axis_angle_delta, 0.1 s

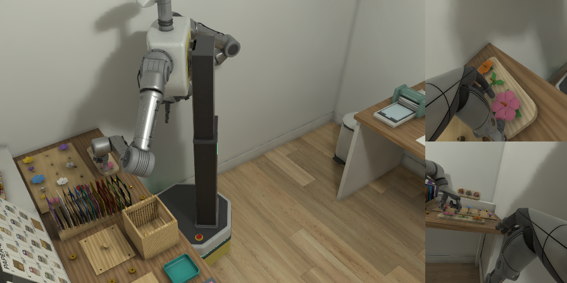R 162 -140 58, 32 54 -78, 87 16 47, 104, tips 9 -10 133, 25 112 135, 6 113 135, -11 113 131. L 372 230 22, 2 2 -100, -50 87 0, 30, tips 14 -19 122, 16 -82 124, 7 -47 81, -11 -43 71. Base. Camera -226 1709 1349, 3 -79 -62, -100 -4 0

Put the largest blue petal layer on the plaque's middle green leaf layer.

right position: 0.0 0.0 0.0; rotation: -0.98 0.21 0.01 0.1; thumb: 0.0 0.0 0.0; index: 0.0 0.0 0.0; middle: 0.0 0.0 0.0; ring: 0.0 0.0 0.0
left position: 0.0 -0.1 0.3; gripper: 2.9; thumb: 0.0 0.0 0.0; index: 0.0 0.0 0.0; middle: 0.0 0.0 0.0; ring: 0.0 0.0 0.0
base: 0.0 0.0 0.0
